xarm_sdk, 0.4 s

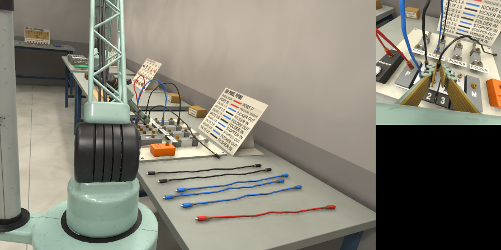R 839 33 101, 45 -58 -68, -79 -61 0, 13. Base. Camera -617 -176 534, 96 -1 -29, 3 -99 13
arm.set_servo_cartesian([838.9, 33.3, 100.8, 179.8, -47.3, -52.2])
arm.set_gripper_position(64)
base.move(0.0, 0.0, 0.0)

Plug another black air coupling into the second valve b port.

arm.set_servo_cartesian([838.5, 34.0, 89.7, 180.0, -48.4, -52.4])
arm.set_gripper_position(0)
